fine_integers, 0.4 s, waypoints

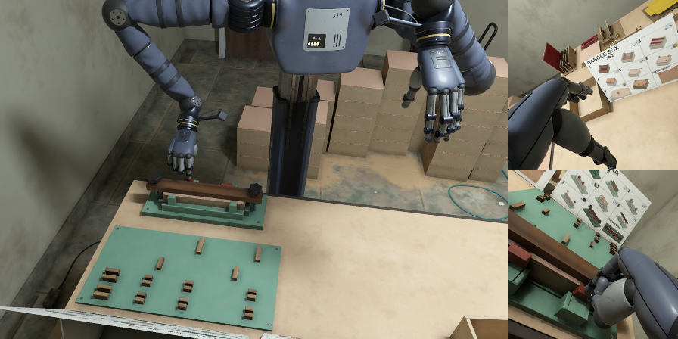R 264 -409 80, 29 -4 -96, 92 -26 29, 0, tips 22 44 80, 17 47 124, 6 44 74, -10 40 66, -22 38 60. L 575 61 463, 0 0 -100, -100 0 0, 96, tips 15 12 123, 21 -106 124, 4 -106 125, -13 -107 122, -28 -104 102. Base. Camera 1206 -367 902, -75 13 -65, 14 99 3
26370,-40878,8040,23183,17637,3024,0,2153,4428,8023,1731,4730,12430,591,4399,7445,-984,3989,6640,-2243,3832,5992,57527,6140,46304,22222,-22203,-14,9600,1505,1198,12309,2110,-10565,12424,399,-10619,12530,-1255,-10690,12154,-2815,-10437,10222,0,0,0

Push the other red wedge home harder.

27162,-37521,10127,23173,17674,2977,0,2150,4448,8028,1743,4884,12514,590,4398,7435,-986,3989,6630,-2242,3832,5983,57565,6154,46299,22219,-22200,-15,9600,1505,1197,12309,2111,-10565,12424,399,-10619,12530,-1255,-10690,12154,-2815,-10436,10222,0,0,0
